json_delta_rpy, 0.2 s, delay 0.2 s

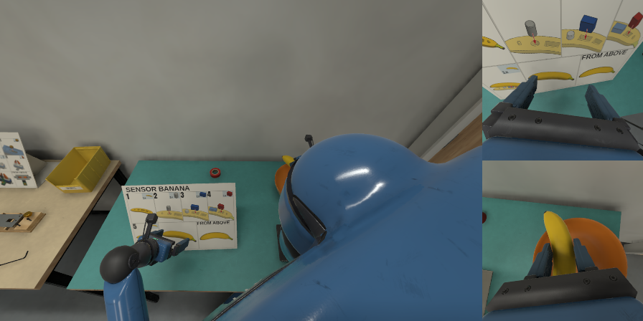R 310 -647 179, 48 -26 -84, -45 -89 1, 42. L 423 -48 161, 27 -51 -82, -88 -48 0, 94. Base. Camera 87 -57 806, 49 -48 -72, -70 -71 0

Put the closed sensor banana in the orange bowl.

{"right": {"position": {"x": -13.2, "y": -6.2, "z": -16.7}, "rotation": {"roll": 0.1, "pitch": -1.1, "yaw": -3.6}, "grip": 0.34}}
